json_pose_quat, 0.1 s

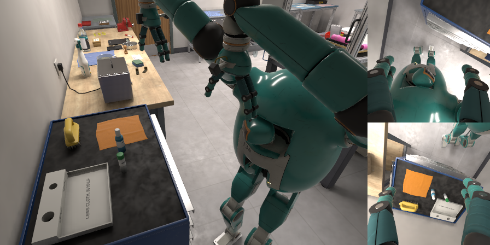R 290 -414 352, 0 0 -100, 0 100 0, 126, tips 0 -75 146, 12 74 147, -12 74 147. L 300 -45 310, 0 0 -100, 0 -100 0, 126, tips 0 75 145, 12 -74 147, -12 -74 147. Base. Camera 717 260 619, -52 -61 -60, -76 65 -1
{"right": {"position": [0.290, -0.414, 0.352], "rotation": [0.001, -0.001, -1.000, 0.000], "gripper": 0.126, "thumb": [0.000, -0.075, 0.146], "index": [0.012, 0.074, 0.147], "middle": [-0.012, 0.074, 0.147]}, "left": {"position": [0.300, -0.045, 0.310], "rotation": [0.002, 1.000, 0.000, -0.001], "gripper": 0.126, "thumb": [0.000, 0.075, 0.145], "index": [0.012, -0.074, 0.147], "middle": [-0.012, -0.074, 0.147]}, "base": [0.000, 0.000, 0.000]}

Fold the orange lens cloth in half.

{"right": {"position": [0.291, -0.415, 0.351]}, "left": {"position": [0.301, -0.046, 0.310], "rotation": [0.001, 1.000, 0.000, -0.001]}, "base": [0.011, -0.031, -0.020]}
